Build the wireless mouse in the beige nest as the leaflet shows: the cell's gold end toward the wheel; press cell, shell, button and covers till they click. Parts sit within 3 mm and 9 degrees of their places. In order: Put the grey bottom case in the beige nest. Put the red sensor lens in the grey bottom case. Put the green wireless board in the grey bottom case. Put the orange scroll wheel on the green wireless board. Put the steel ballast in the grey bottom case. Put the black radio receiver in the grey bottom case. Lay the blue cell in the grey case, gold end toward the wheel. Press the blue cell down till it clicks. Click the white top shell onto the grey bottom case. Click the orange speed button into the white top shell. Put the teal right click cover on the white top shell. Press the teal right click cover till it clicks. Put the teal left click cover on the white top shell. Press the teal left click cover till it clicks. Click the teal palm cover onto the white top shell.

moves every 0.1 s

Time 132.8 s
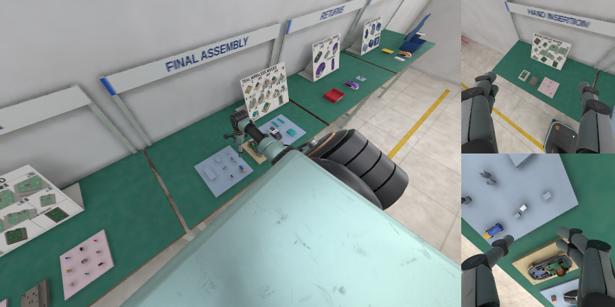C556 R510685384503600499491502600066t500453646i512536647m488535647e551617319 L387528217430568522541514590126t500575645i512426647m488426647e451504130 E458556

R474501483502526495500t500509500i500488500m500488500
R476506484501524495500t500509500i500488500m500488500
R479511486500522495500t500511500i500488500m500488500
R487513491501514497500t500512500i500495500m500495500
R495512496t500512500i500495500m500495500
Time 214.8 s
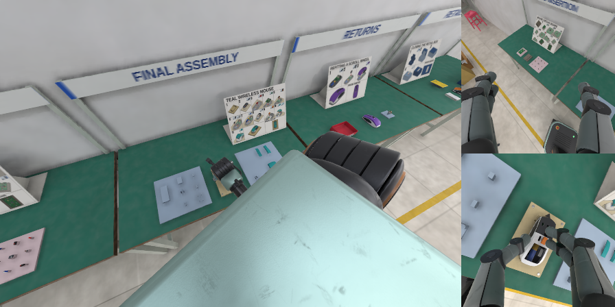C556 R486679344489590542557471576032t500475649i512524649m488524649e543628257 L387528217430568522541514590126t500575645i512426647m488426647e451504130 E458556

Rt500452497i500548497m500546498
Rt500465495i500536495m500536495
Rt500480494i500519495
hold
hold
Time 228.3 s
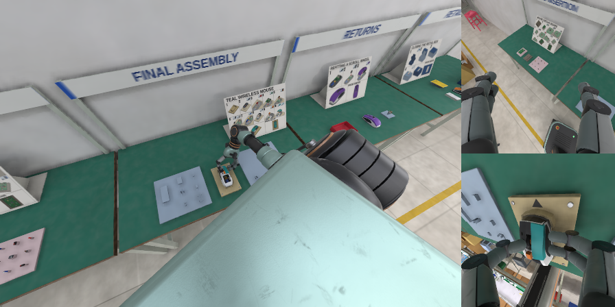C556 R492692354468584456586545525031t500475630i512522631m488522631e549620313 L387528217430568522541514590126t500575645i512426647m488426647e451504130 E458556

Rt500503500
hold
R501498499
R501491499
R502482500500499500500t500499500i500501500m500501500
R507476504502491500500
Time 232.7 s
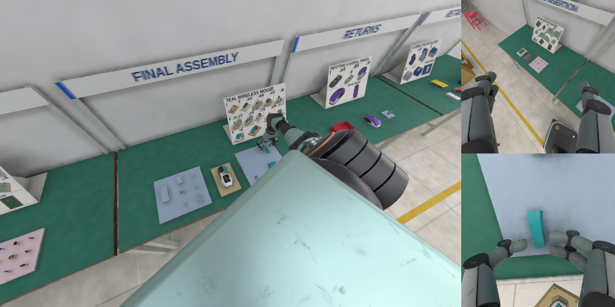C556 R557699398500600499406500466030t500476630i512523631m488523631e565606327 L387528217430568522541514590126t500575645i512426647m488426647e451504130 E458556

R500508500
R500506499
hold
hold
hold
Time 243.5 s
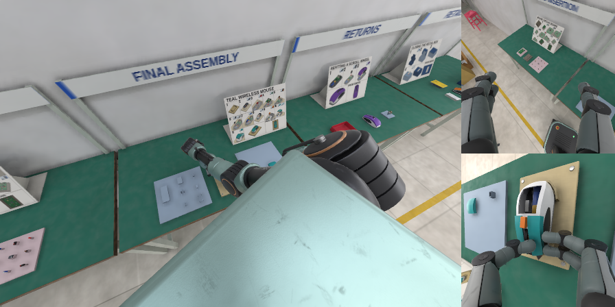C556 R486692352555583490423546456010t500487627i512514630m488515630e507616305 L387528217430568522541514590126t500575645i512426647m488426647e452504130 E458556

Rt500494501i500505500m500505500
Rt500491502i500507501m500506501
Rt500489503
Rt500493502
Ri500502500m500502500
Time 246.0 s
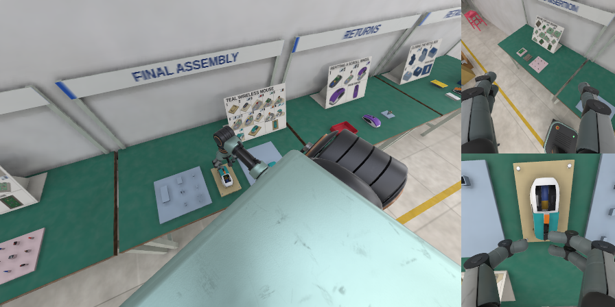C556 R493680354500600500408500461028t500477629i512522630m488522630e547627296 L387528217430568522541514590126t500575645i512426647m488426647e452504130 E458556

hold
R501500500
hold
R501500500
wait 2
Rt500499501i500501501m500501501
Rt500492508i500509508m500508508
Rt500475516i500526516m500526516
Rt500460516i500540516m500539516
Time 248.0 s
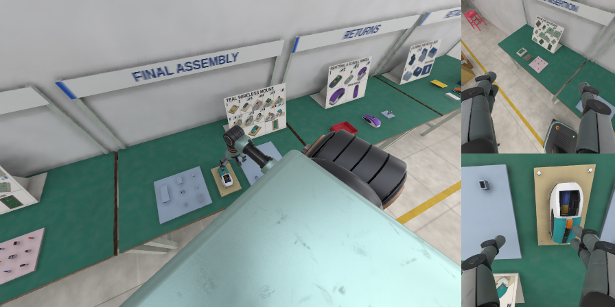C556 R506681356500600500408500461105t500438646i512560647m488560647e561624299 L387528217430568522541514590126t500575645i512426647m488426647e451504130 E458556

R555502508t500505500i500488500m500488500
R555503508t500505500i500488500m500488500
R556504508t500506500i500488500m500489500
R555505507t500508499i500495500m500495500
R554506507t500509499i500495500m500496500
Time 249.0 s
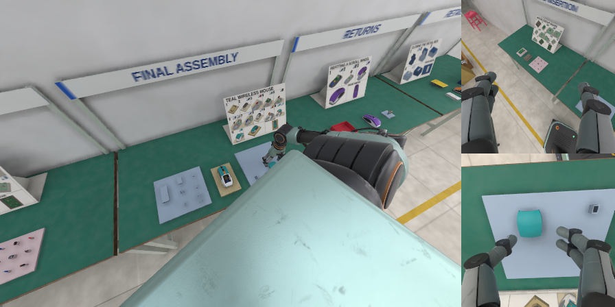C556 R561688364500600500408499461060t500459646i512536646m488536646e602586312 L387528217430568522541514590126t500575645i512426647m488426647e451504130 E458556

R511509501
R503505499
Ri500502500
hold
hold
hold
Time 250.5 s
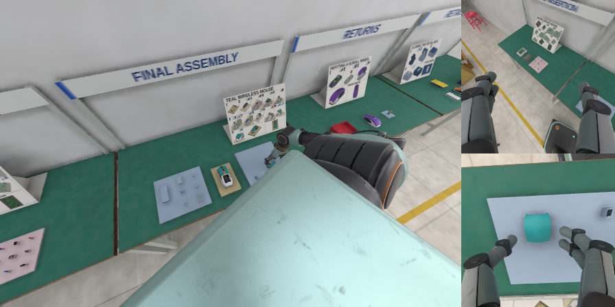C556 R563691365500600500408500461068t500457646i512542646m488542646e601588311 L387528217430568522541514590126t500575645i512426647m488426647e451504130 E458556

R500510500501501500500
R499513499
R499512499
R499510499
R500508499
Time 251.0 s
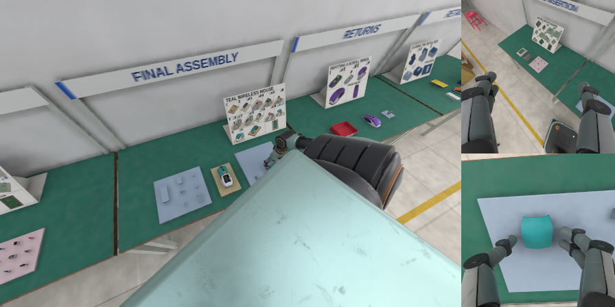C556 R563697365500600500407500462068t500457646i512542646m488542646e598595308 L387528217430568522541514590126t500575645i512426647m488426647e451504130 E458556

R499505499
R500501500
hold
Rt500504500i500496500m500496500
Rt500512500i500488500m500488500
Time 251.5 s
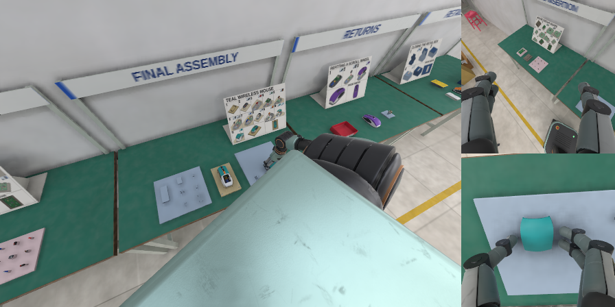C556 R563699365500600500408500462067t500457646i512542646m488541646e597597307 L387528217430568522541514590126t500575645i512426647m488426647e451504130 E458556

Ri500488500m500488500
Rt500504500i500498500m500498500
Rt500504499i500497500m500497500
Rt500506498i500496499m500496499
hold
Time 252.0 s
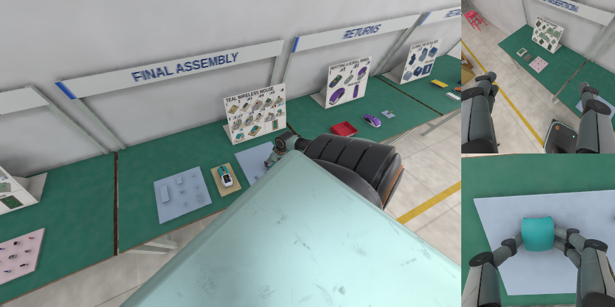C556 R563699365500600500408500462048t500468645i512533646m488532646e597597307 L387528217430568522541514590126t500575645i512426647m488426647e451504130 E458556

Rt500505499i500495499
hold
hold
R499491499
R496482498
R485477494501500500500
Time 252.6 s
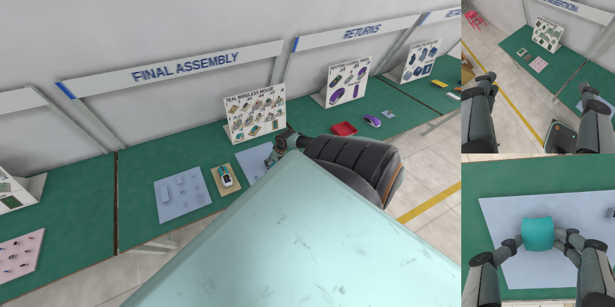C556 R562694364500600501407500462047t500468645i512533646m488531646e599593309 L387528217430568522541514590126t500575645i512426647m488426647e451504130 E458556

R472477489502500501500
R460479484504500502500
R455483481504500502500
R452484480504500502500
R451484481504500502500
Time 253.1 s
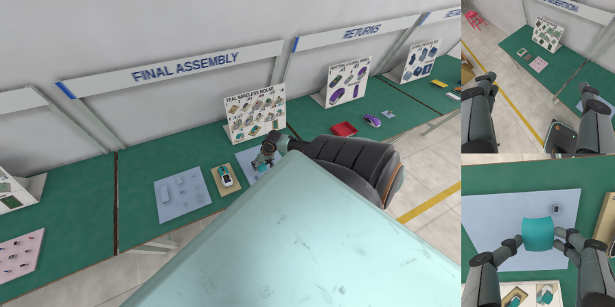C556 R540684356497600508407500462047t500468645i512533646m488531646e600594306 L387528217430568522541514590126t500575645i512426647m488426647e451504130 E458556

R450486481505500502500
R450490481505500502500
R449494480505500502500
R449497479504500502500
R449499479504500502500
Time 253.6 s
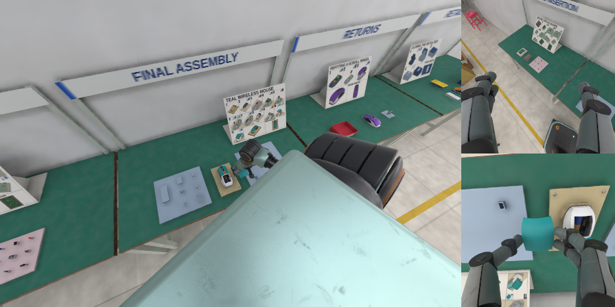C556 R513680346493598516407500462047t500468645i512532646m488531646e581618288 L387528217430568522541514590126t500575645i512426647m488426647e451504130 E458556

R452500481505500502500
R456502483505500502500
R465504486503500502500
R479508491502500501500
R491510496
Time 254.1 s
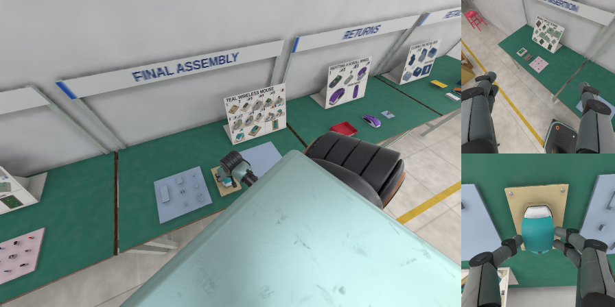C556 R495683339491597522407500462047t500468645i512532646m488531646e555628269 L387528217430568522541514590126t500575645i512426647m488426647e452504131 E458556

hold
R501502500500500501500
R501500500
hold
hold
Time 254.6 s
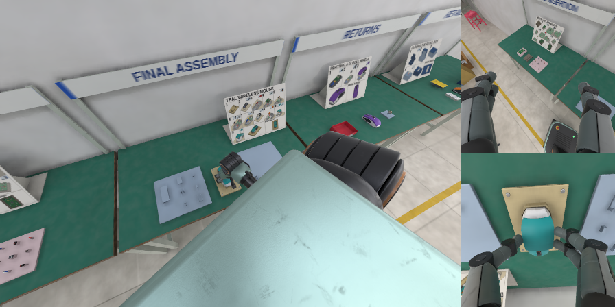C556 R495684339490597522407499462047t500468645i512532646m488531646e554628267 L387528217430568522541514590126t500575645i512426647m488426647e451504130 E458556

hold
hold
hold
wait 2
R502500501
hold
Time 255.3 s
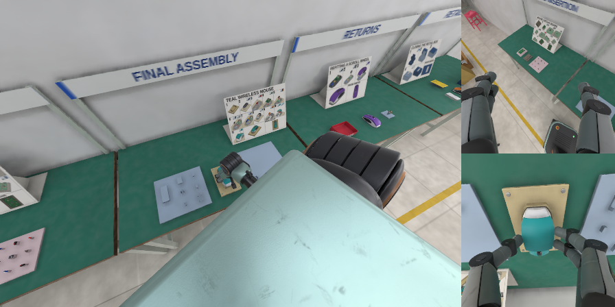C556 R495684339490597522407499462047t500468645i512532646m488531646e555628268 L387528217430568522541514590126t500575645i512426647m488426647e451504130 E458556

hold
hold
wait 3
R500505500
R500510500
R500510500
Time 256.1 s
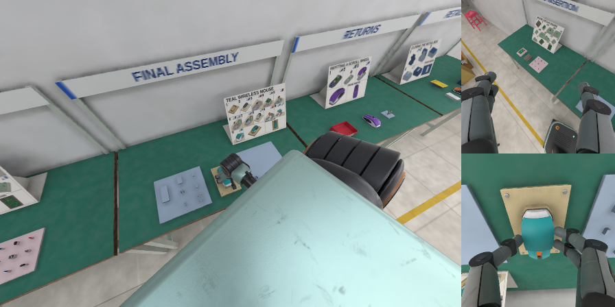C556 R495687339490597522407499462047t500468645i512532646m488531646e554628268 L387528217430568522541514590126t500575645i512426647m488426647e451504130 E458556

R500507500
hold
hold
R501500500
hold
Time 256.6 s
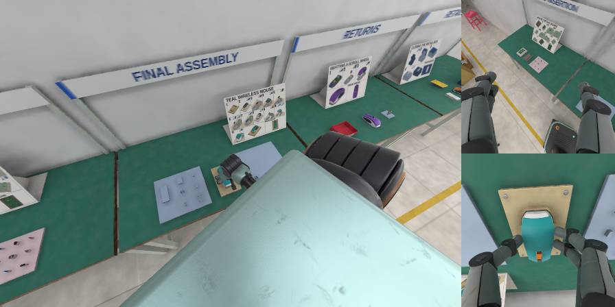C556 R495689339490597522407499462047t500468645i512532646m488531646e554628268 L387528217430568522541514590126t500575645i512426647m488426647e451504130 E458556

hold
R501502500
R500505500
hold
R501503500
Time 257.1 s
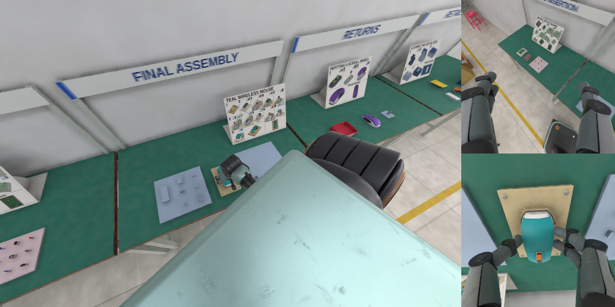C556 R495689339490597523407499462047t500467645i512532646m488531646e554628268 L387528217430568522541513590126t500575645i512426647m488426647e451504131 E458556

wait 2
R501501500
R501499500t500504500i500497500m500498500
Rt500501500i500499500m500499500
Rt500499500i500501500m500501500
Rt500498500i500502500m500502500
Rt500496500i500503500m500503500
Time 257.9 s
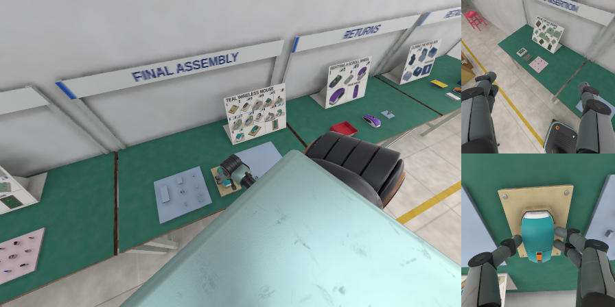C556 R495689339490597522407499462050t500466645i512534646m488533646e554628268 L387528217430568522541514590126t500575645i512426647m488426647e451504130 E458556

Rt500495500i500504500m500505500
Rt500491500i500508500m500509500
Ri500508500m500509500
hold
hold
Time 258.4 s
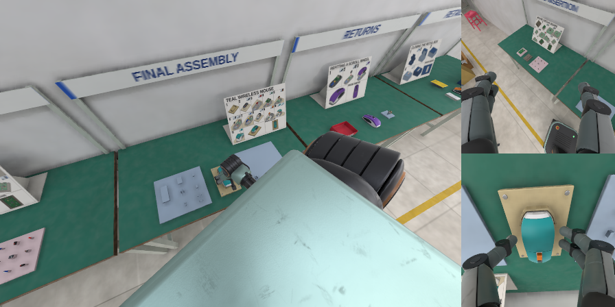C556 R495689339490597522407499462069t500457645i512542646m488542646e554628268 L387528217430568522541514590126t500575645i512426647m488426647e451504130 E458556

hold
hold
R500493500
R500485500
R502477499
R504473498
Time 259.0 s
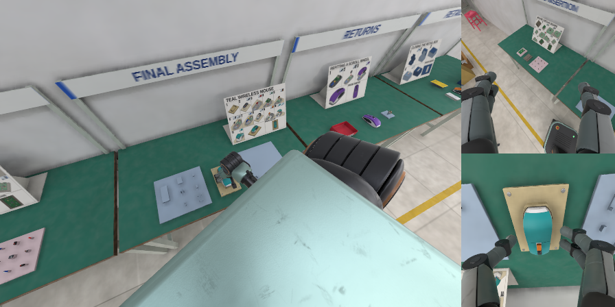C556 R495682339490597522407499462069t500457645i512543646m488543646e555628268 L387528217430568522541514590126t500575645i512426647m488426647e451504130 E458556

R508469497
R512468496
R513471495
R511476496
R508483497
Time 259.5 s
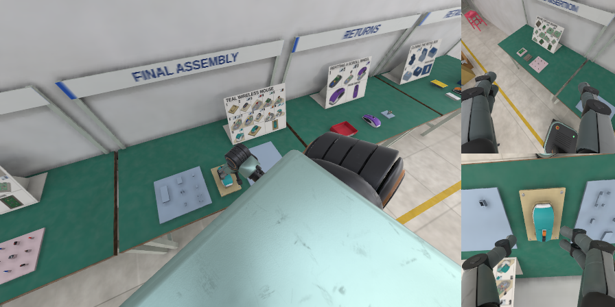C556 R500667337490597523407499462069t500456645i512543646m488543646e562627270 L387528217430568522541514590126t500575645i512426647m488426647e451504130 E458556

R505489498
R502495499
hold
hold
hold
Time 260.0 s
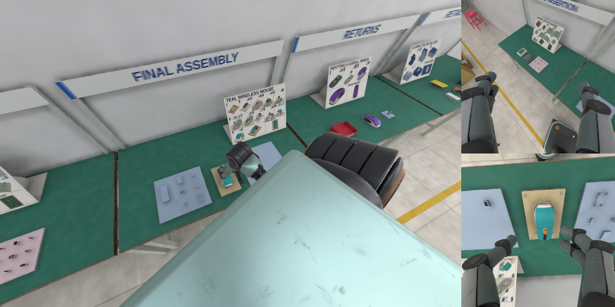C556 R501665336490597522407499462069t500457645i512543646m488543646e564626271 L387528217430568522541514590126t500575645i512426647m488426647e451504130 E458556

hold
hold
hold
hold
hold
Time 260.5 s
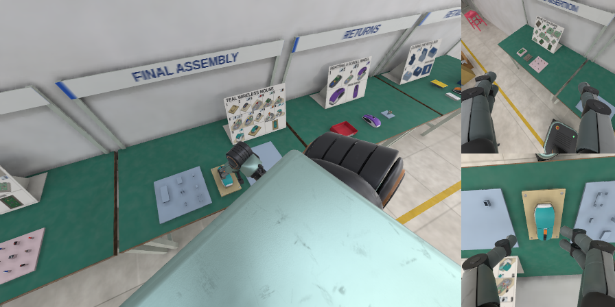C556 R501665336490597522407499462069t500457645i512543646m488543646e564626271 L387528217430568522541514590126t500575645i512426647m488426647e451504130 E458556

done
